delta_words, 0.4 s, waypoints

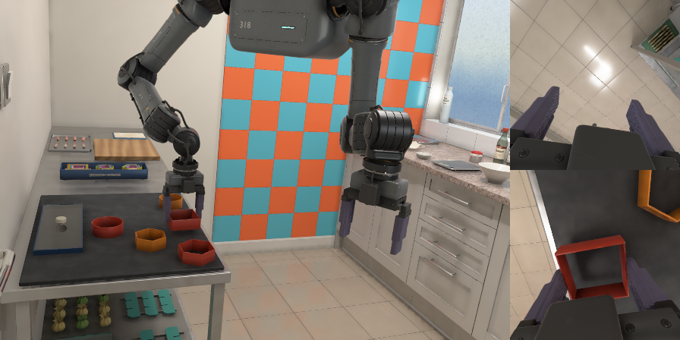R -158 473 1219, 0 100 0, -92 0 -40, 79. L 249 334 825, 0 100 0, -79 0 61, 94. Base. Camera 524, 2 26 97, 100 -9 0

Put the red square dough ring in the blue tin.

R left 16 up 38 away 16 tipaway 0 close 3 B500500500
